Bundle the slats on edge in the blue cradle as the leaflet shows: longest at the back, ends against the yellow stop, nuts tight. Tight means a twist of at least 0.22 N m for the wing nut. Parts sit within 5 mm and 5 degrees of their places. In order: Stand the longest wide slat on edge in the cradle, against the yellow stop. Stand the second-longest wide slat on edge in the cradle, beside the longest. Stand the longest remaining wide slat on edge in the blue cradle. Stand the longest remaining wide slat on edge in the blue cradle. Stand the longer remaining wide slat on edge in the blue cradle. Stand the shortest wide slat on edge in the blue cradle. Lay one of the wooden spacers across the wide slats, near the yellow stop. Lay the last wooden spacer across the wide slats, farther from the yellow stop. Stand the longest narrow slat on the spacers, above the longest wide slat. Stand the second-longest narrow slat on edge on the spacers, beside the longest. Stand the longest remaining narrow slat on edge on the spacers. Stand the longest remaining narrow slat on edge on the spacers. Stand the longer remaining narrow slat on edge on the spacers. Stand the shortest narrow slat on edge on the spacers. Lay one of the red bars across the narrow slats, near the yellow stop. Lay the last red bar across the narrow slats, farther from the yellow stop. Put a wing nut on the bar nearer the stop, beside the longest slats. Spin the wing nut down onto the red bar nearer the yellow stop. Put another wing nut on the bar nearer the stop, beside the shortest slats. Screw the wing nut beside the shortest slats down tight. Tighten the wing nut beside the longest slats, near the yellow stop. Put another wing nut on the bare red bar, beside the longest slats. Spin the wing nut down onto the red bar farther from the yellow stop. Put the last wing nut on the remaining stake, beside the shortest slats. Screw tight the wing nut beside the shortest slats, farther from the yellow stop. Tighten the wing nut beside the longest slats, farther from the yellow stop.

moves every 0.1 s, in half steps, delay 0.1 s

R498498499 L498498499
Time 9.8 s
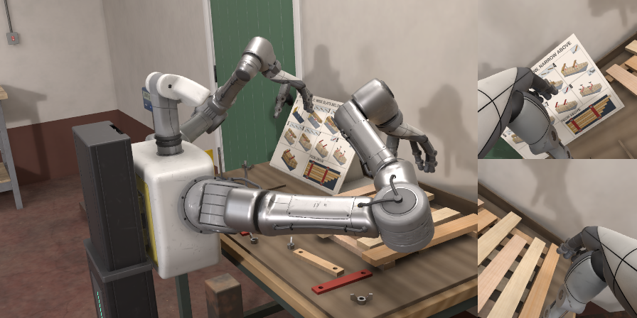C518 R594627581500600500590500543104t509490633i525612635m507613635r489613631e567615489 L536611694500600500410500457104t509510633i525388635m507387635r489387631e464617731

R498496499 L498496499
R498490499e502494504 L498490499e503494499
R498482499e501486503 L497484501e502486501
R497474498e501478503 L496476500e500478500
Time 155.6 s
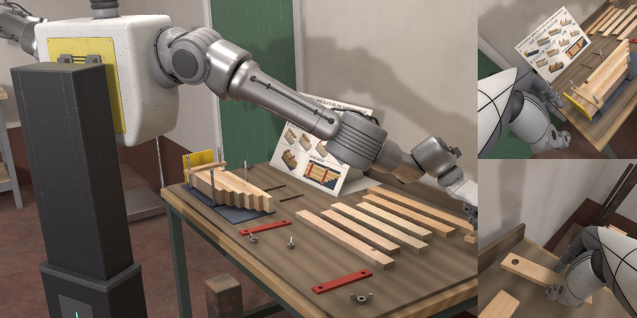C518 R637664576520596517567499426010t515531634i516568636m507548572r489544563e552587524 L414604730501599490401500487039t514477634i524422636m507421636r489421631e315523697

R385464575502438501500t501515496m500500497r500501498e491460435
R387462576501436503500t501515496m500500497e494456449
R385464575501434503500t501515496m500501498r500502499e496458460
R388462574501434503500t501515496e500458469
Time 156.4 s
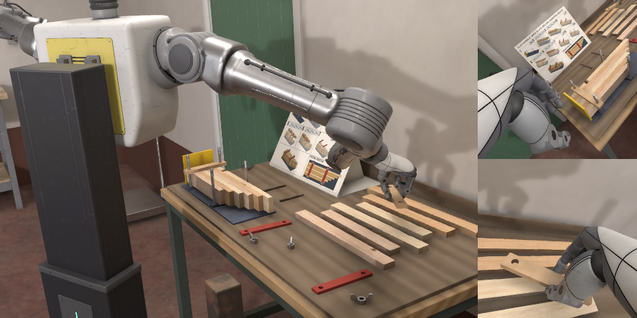C518 R589649607499597525600499508011t515531634i516568636m507548568r489547560e552571509 L414604731501599490401500487039t514477634i524422636m507421636r489421631e315523698

R384464576501434503500t501515496e517478515
R386466577501436503500t501515496e519488523
R385468579501436503500t501515496e521496534
R385472579502438501500t501515496e523502543
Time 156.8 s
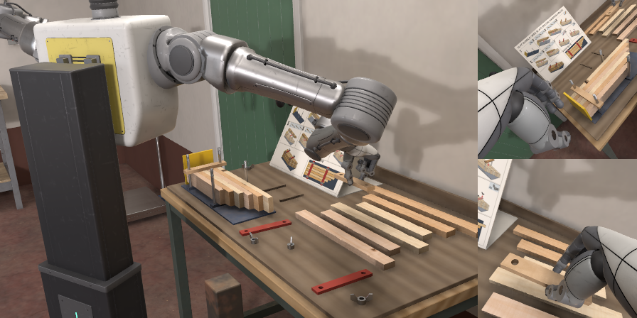C518 R565643623488597521586499551011t515531634i516568636m507548568r489547560e555569514 L414604731501599490401500487039t514477634i524422636m507421636r489421631e315523698

R383476578502438501500t501515496e524510553
R382478580501438503500t501515496
R383480578501438503500t501515496
R382484580501438503500t501515496
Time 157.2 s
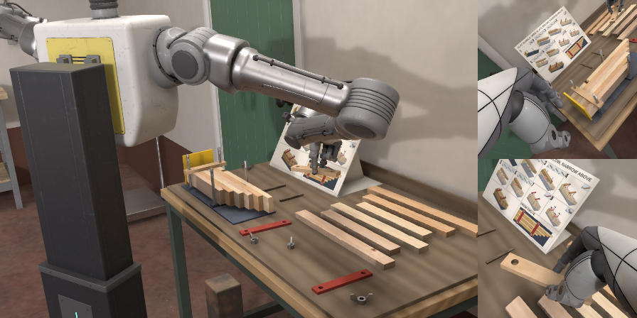C518 R541639639480597514556500583011t515531634i516568636m507548568r489547560e560573526 L414604731501599490401500487039t514477634i524422636m507421636r489421631e315523698

R382486580501436503500t501515496
R381490582501436503500t500515496e523516615
R381492582502434501500t500515496e520508628
R381494582502434501500t500515496
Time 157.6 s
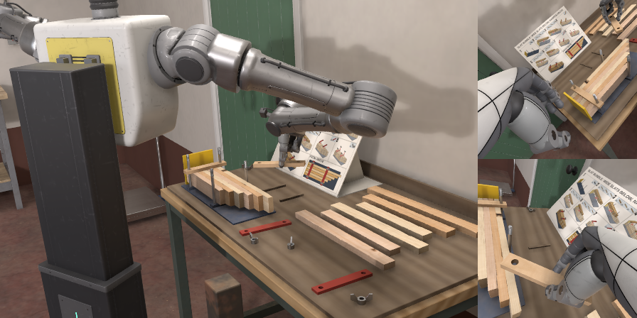C518 R517637655475597503514500599011t515531634i516568636m507548568r489547560e564577549 L414604731501599490401500487039t514477634i524422636m507421636r489421631e315523697

R381496582502434501500t500515496
R382496580500436500500t500515496
R391494573500442500500t500515496
R403496565501448503500t500515496
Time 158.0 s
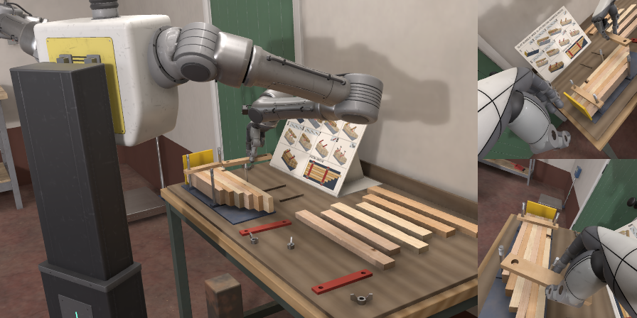C518 R493637671476597492470501595011t515531634i516568636m507548568r489547560e563576579 L414604731501599490401500487039t514477634i524422636m507421636r489421631e315523697

R432506545501464503500t500515496
R462512523502480501500t500515496
R484510507t500515496
Rt500515496
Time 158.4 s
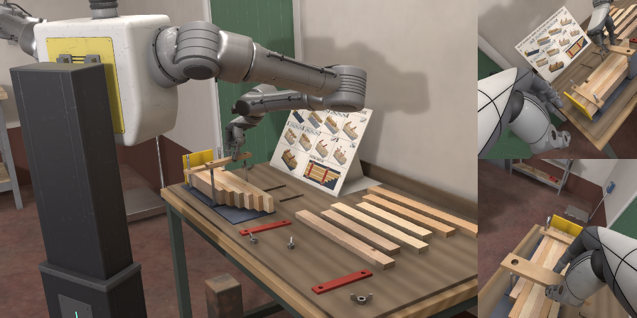C518 R483639678477597488453500589011t515531634i516568636m507548568r489547560e559575592 L414604731501599489401500487039t514477634i524422636m507421636r489421631e315523697

Rt500515496
Rt500515496
Rt500515496
Rt500515496
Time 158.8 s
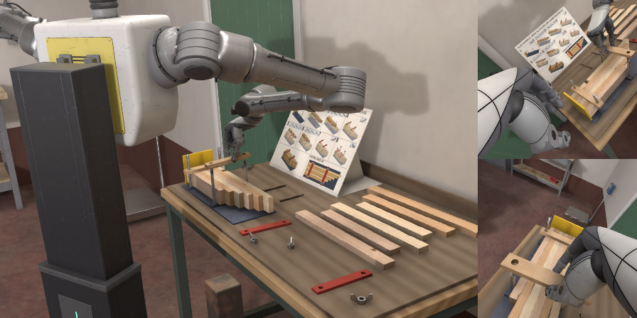C518 R483639678477597488454500589011t515531634i516568636m507548568r489547560e559575592 L414604731501599490401500487039t514477634i524422636m507421636r489421631e315523697

R502498497t500515495
Rt500515495
Rt500515496
Rt500515496
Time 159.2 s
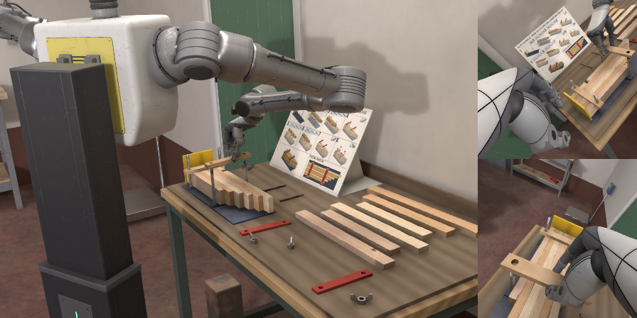C518 R483639678477597488454500589011t515531634i516568636m507548568r489547560e559575592 L414604731501599490401500487039t514477634i524422636m507421636r489421631e315523697

Rt500515496
Rt500515496
R500502496499500502500t500515496
R500506496500502504500t500515496
R501508494500502504500t500515496
R501506494t500515496
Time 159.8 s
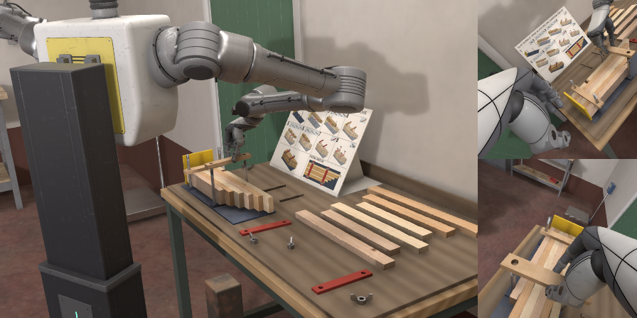C518 R483640678475596488454500589011t515531634i516568636m507548568r489547560e559576591 L414604731501599489401500487039t514477634i524422636m507421636r489421631e315523697

R500506496t500515496
R499508497t500515496
R499512497t500515496
R501516498t500515496
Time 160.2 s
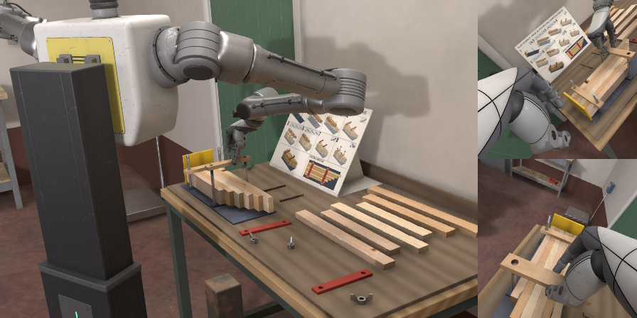C518 R483642677475596488454499589011t515531634i516568636m507548568r489547560e559577591 L414604731501599490401500487039t514477634i524422636m507421636r489421631e315523697

R501524498t500515496
R499536497t500515496e492512505
R500546496t500515496e490518505
R502552497t500515496e487526502
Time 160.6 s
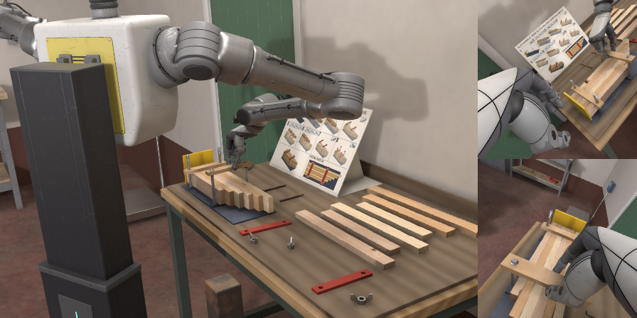C518 R483649678475596488454500589011t515531634i516568636m507548568r489547560e557580591 L414604731501599490401500487039t514477634i524422636m507421636r489421631e315523697

R500550496t500515496
R499540497t500515496
R505534496t499516496
Rt500516496r499500500
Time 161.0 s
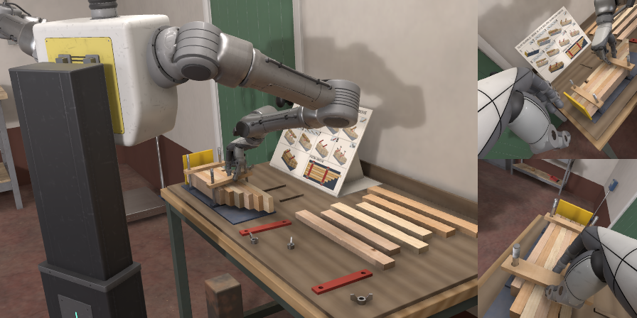C518 R483658677476596488454500589011t515530634i517567635m507548568r490547560e555585591 L413604731502599490401500487039t514477634i524422636m507421636r489421631e315523697

Rt499516496
Rt499515496
Rt499515496
Rt499515496
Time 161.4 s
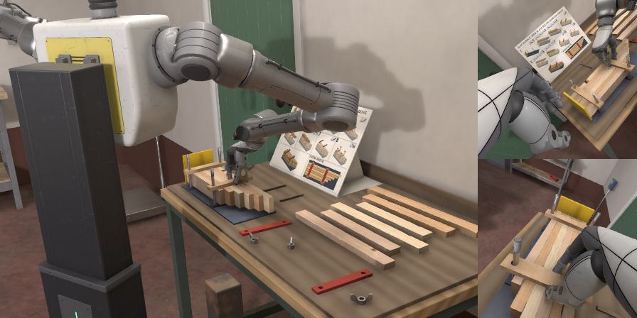C518 R483659677476596489454499589011t515530634i516567635m507548568r489546560e555586591 L414604731501599490401500487039t514477634i524422636m507421636r489421631e315523697

Rt499515496
Rt499515496
Rt499515496
Rt499515496
Rt499516496
Rt499516496
Rt499515496
Rt499515496
Rt499516496
Rt499516496
Rt499516496
Rt499515496
Rt499515496
Rt499515496
Rt499516496
Rt499516496
Rt499516496
Rt499515496
Rt499515496
Rt499516496
Rt499516496
Rt499515496
Rt499515496
Rt499516496
Rt499516496
Rt499510498i501492498
R499500497498500503500t500502500i500499500
R499498497t500499500i500501500
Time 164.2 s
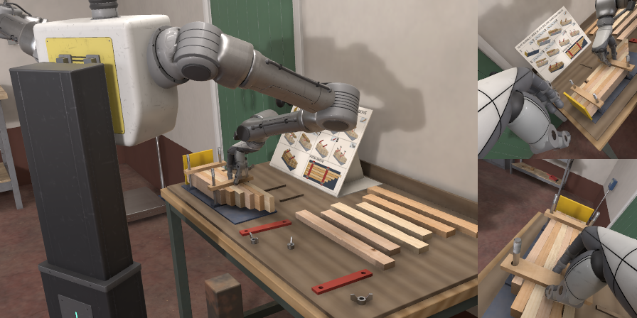C518 R483659677476596488454499589011t515530635i516568636m507548568r489546560e555585591 L414604731501599490401500487039t514477634i524422636m507421636r489421631e315523697

hold
R501488498t500499500
R503468499t500499500i500501500
R503446499t500496500i500504500
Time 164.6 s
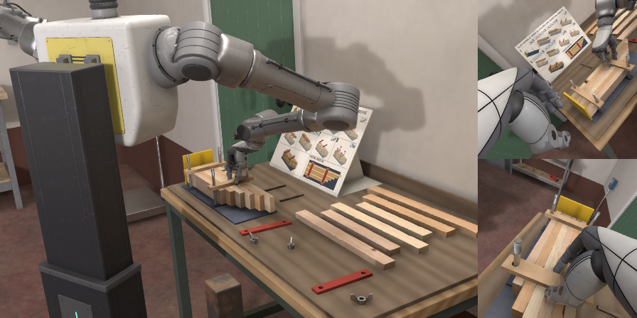C518 R483657677475596488455500589014t515528635i516569636m507549568r489547560e556584591 L414604731501599489401500487039t514477634i524422636m507421636r489421631e315523697

R502424497t499494499i500509499m500501503r500500503
R502416497t500496499i500507499m500500505r501497508
R502430497t500499500i500504500m500498509
R499454497t500501500m500498508r500498507
